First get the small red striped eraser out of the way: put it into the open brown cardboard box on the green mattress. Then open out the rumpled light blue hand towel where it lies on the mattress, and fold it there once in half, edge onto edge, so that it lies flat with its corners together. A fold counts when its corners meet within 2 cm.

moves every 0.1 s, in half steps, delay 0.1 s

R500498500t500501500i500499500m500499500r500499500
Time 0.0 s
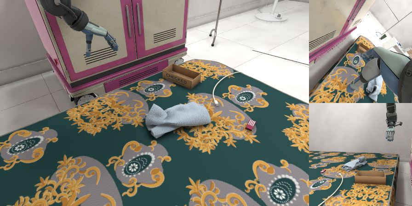C540 R447571415500600501581500558080t513490603i518589604m503590605r489590602l476588586e482447441

R525504491498508499500t500509501i500491501m500491500r500491500l500493504
R566512478496520500500t500511501i500487501m500488500r500488500l500491504
R591518469494530499500t500515501i500486501m500488500r500488500l501491504
R599520466492532498500t500513500i500488500m500488500r500488500l501491503
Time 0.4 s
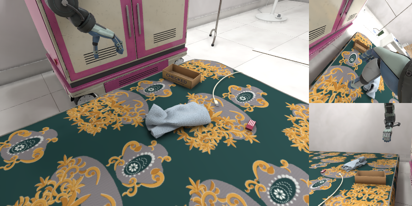C540 R460574411500600498588501547064t513501605i518576606m503579605r489579602l477579590e487446441

R596518467494532499500t500512500i500489500m500488500r500488500l500490502
R600518464494532499500t500506500i500498500m500498500r500493500l500493501e535490498
R596518467492530498500t501521497i500490499m500494499r500495500l500494500
R597516465492530498500t500504500i500497500m500498500
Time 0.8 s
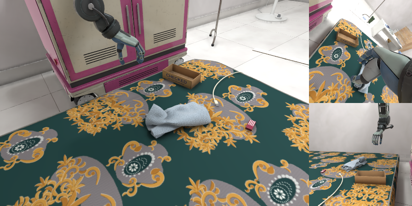C540 R481578403500600493597502525042t513514604i518567606m503570605r490568602l477570592e495444440

R597518465492532498500t501520496i500487498m500491499
R599518466492532498500t500492501i500502500m500498500
R595518469494532499500
R599518466494532499500e534502500
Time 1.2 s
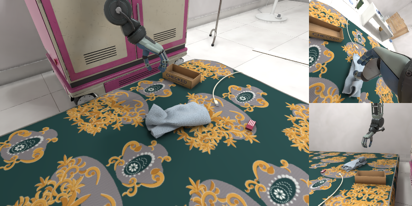C540 R502583396498599489600502501032t513519604i518563605m503565605r490567602l477568592e504444441

R595518466492530498500
R599518466492530498500i500501500
R599518466492532498500
R599518466492532498500
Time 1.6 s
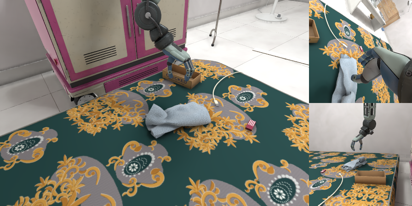C540 R524587388496599484598501478039t513513605i518565605m503566605r490566602l477568592e512445441

R597518465492532498500
R599518466492530498500
R599518466494530499500
R599518466494532499500
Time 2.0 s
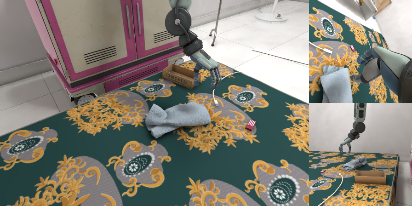C540 R545592381492598481590498456040t513513605i518565605m503566605r490566602l477568592e524450443

R599520466492530498500
R596526467492526498500
R592534467494522499500
R589548468496514500500
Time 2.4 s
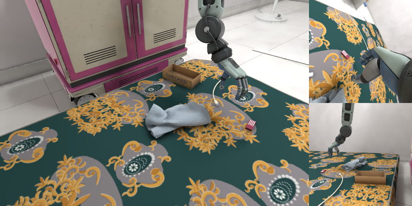C540 R566598374489597479579496439040t513513605i518565605m503566605r490566602l477568592e540461447

R581556470497506501500
R580564472
R556548480498500499500
R523522492
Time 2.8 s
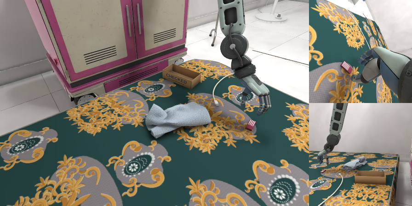C540 R581611369488597479577496436040t513513605i518565605m503566605r490566602l477568592e544481451

hold
R498496499498500499500
hold
hold
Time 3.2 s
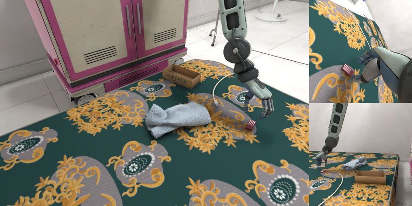C540 R582611368488597478577495436040t513513605i518565605m503566605r490566602l477568592e544482451

R500498500
hold
R498502499498502499500t500502500r500499500l500499500
R498520495495506497500t500501500i500499500m500499500
R500538491490510497500
R503544495490510497500r500499500
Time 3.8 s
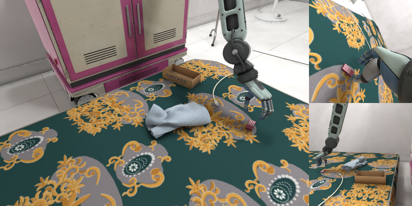C540 R582614367489596476575492434038t513514605i518565605m503565605r490566602l477567591e547489454

R503538495492506498500
R499534497
R498530499
R498516499
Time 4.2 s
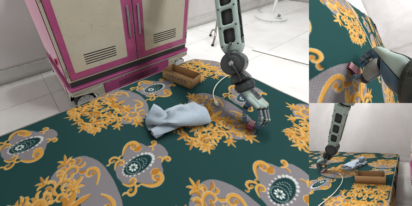C540 R582623366489595472572489432038t513514605i518565605m503565605r490565602l477567591e546500458

R499508502500502500500
hold
hold
hold
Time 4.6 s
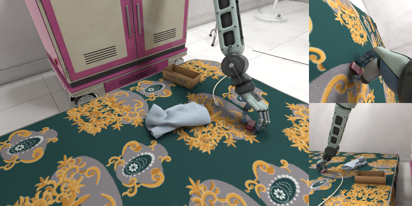C540 R583623366488595473572489431039t511513604i518565605m503565605r490565602l477567591e547500459

R495504502t502504500i500496500m500497500r500495500l500495500
Rt502505500i500495500m500496500l500494500
R497504501m500496500r500495500
Rt501504500i500495500m500496500r500494500l500495500
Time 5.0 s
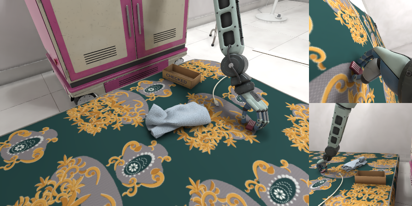C540 R582623366488595473572489431033t511515604i518560605m503561605r490560602l477562591e547500459

Rt501505500i500496500m500496500r500494500l500495500
Ri500495500m500496500r500494500l500495500
Rt502500500i500495500m500496500r500494500l500495500
Ri500495500m500496500r500494500l500495500
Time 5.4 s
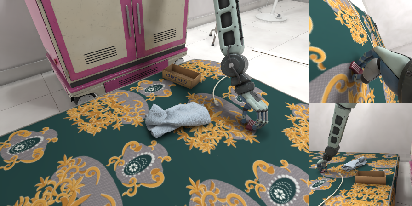C540 R582623366488595473572489431028t511515604i518555605m503556605r490553602l477556592e547500459

Ri500495500m500496500r500494500l500495500
Ri500495500m500496500r500494500l500495500
Ri500495500m500496500r500494500l500495500
Ri500495500m500496501r500494500l500495500
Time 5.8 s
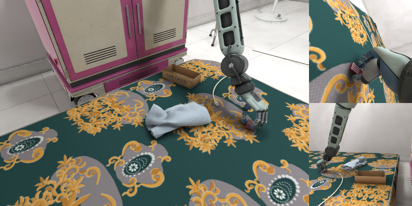C540 R582623366488595473572489431023t511515604i518549605m503552605r490546603l477550592e547500459

Ri500495500m500496501l500495500
Ri500494500m500495500l500496500
Ri500499500m500494500
Rt502504500i500497499m500499499r500498500l501496500
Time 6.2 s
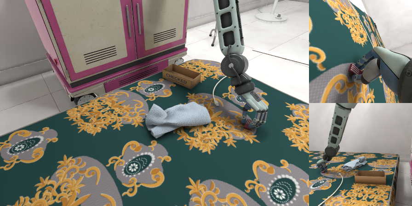C540 R582623366488595472572489431020t511514604i518546607m503547606r490542603l476545592e547500459

Rt502512499i499494497m500498498
Rt503519497i499492497m500497498
Rt503523495i499491496m500496498
Rt504522496i500491496
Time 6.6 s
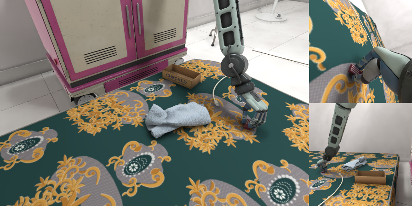C540 R582623366488595473572489431016t510516604i518543606m503546605r490540603l477541592e547500459

Rt504523495i499489496m500494499r500498500l500498500
hold
hold
R495478506
R490454511
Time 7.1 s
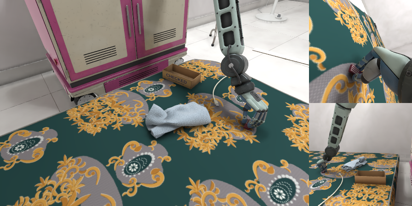C540 R582622367488595473572489431015t511517605i516544606m503545606r490538603l477540592e548498458

R492440511i500487495
R492444511t502517496i501489496m501498498
R495462506
Ri500489496
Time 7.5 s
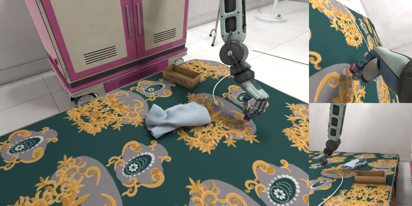C540 R580611368489595472572488431015t511517604i519545606m503546606r490538603l477539592e553483456

Rt502516497
hold
hold
hold
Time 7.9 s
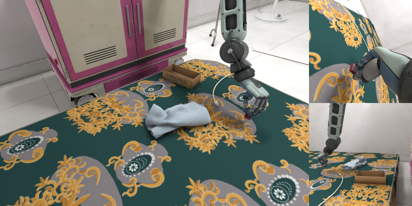C540 R580612368489595472572489431015t511518605i518545606m503546606r490538603l477539592e553483456

R500496500
R500494500
hold
hold
hold
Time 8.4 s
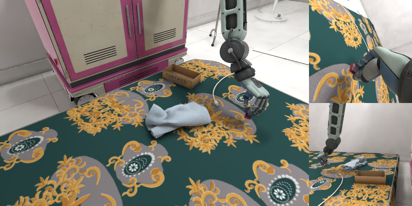C540 R580611368489595472572489431015t511518605i518545606m503546606r490538603l477539592e553482456

R478482534503498499500
R457464568
R449458584504498497500t503517496i499488495m500496499
R448464586505498498500t503519496i499487495
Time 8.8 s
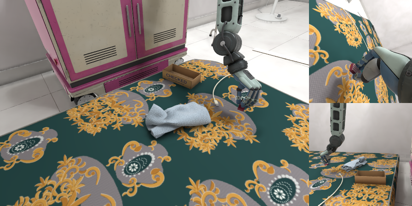C540 R574606380490596474573489432015t511518605i518545606m503546606r490538603l477539592e557469455

R444472586505498498500t503520495i499485494m500495498
R445482588505498498500t503521495i498485494
R445492588505498498500
R445496588505498498500t507518495i492484493m500499500
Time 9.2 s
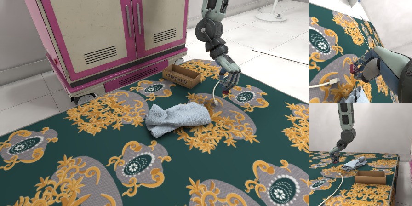C540 R562602399492597477573490433010t508522604i522546607m503542604r490538603l477539592e558458455

R445498588507498499500
R445498588
R444498590504498500500t509514496i496485494m500502501
R445500587505498498500t509513497m500503501
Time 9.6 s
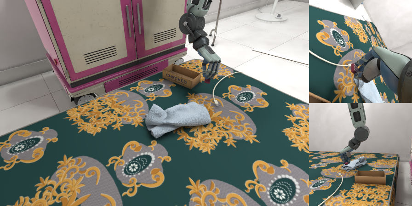C540 R550601418492598480574492433010t509521604i521546607m503542604r490538603l477539592e557456455

R445500588505498498500t508512498i495484494m500503502
R445500587505498498500t507513497i493482492e482508491
R445500587505498498500t506512497i494483493e479514489
R447506583505498498500t506514497i496484494
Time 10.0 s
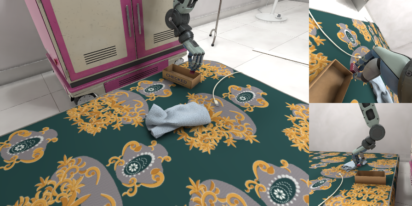C540 R538601437494599484575494434014t512519605i519546607m503544606r490538603l477539592e554458453

R461530565i498485494
R475556539503498499500t502516496i501487495m500497498
R488566519t502515497
R495566506t502512498i497491497m500498499
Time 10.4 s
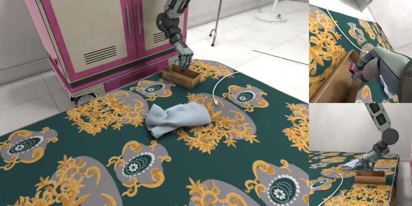C540 R532612447495599486576495435013t513518605i519546607m503542605r490538603l477539592e551470453

R500554500
R501542498
R501524498
R499508502t501513497m500501500
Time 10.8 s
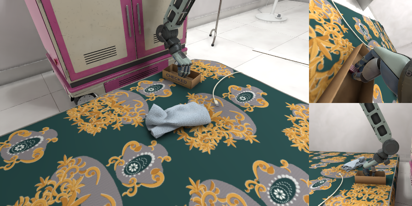C540 R532621447495599486576495435010t515519605i518541605m503541604r490538603l477539592e550479453

Rt499513497m500501500
Rt499515496i499494497m501500500
Rt500512497i499495498m500499500
R500502500t500503499i500498499
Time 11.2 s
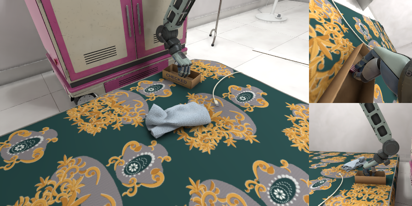C540 R532621447495599486576495435010t514520604i518543606m504542603r490538603l477539592e550479454

Rt501498500i500499500m500501500r500501500l500501500
R498502499t501497500i500501500m500503500r500503500l500502500
Rt501497500i500503500m500505500r500504500l499504500
Rt501496500i500507501m499505500r500505500l500505500
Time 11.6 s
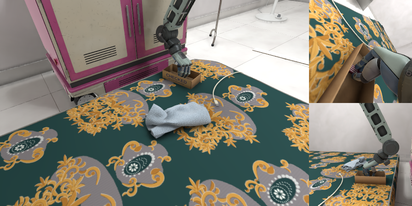C540 R532621447495599486576495435013t514516604i517540605m504544603r490541602l477541592e550479453

R500500500t499490500i501525500m499517502r500517500l499520501
Rt499492500i501529499m500518502r500521500l499519501
Rt498498500i500530497l500515500
Rt499504500i500514497r500510500l501508499
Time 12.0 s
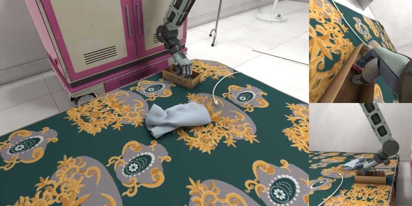C540 R532621447495599486576495435042t514508605i518566604m503561605r489560603l476560593e550479454

Rt499506500i500500501l501505499
Ri500494502m500501500
R500472500
R499428502i500496500l500501500
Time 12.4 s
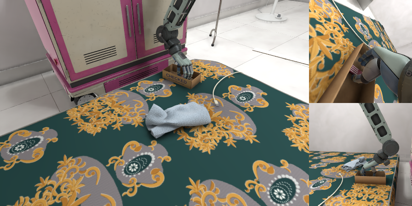C540 R532619447495599486576495435038t513514605i518565605m503563605r489564603l477565592e550477453

R495400493498504499500t500499500i500501500m500502500r500502500l500503500
R486398479499508497500i500501500e487402486
R470420457499516493500
R454456433497528489500m500501500
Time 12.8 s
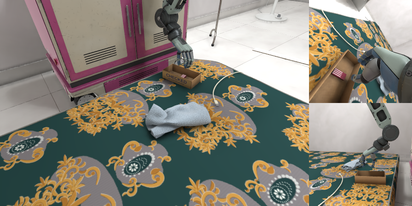C540 R529600442496599486571493430039t513513605i518565605m503565605r489565603l477568592e548458450

R441484415495536488500
R437496408496536486500
R437500408496536486500
R437500408493538487500
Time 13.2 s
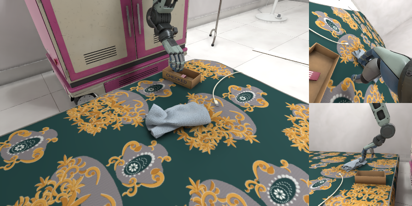C540 R517598423501599483549485414040t513513605i518565605m503566605r489566603l477568592e532456445

R439502409493538487500
R442506408493536487500
R453516410494530490500
R466532410492522494500
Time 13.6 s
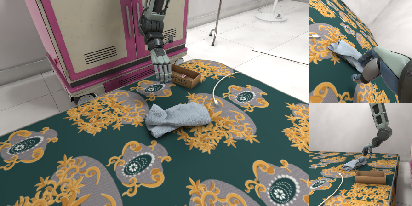C540 R505600402505597478523477405040t513513605i518565605m503566605r489566603l477568592e519459441

R480534431493514496500
R493516467
R499502493
hold
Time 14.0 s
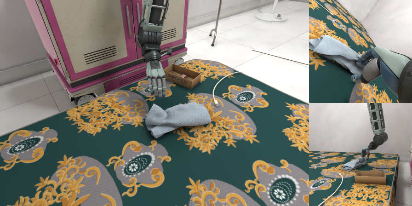C540 R502605393505597475517474405040t513513605i518565605m503566605r489566603l477568592e517465441

hold
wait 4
R506528485500498500500
R509556471500494500500e486560504
R510564467e486568506
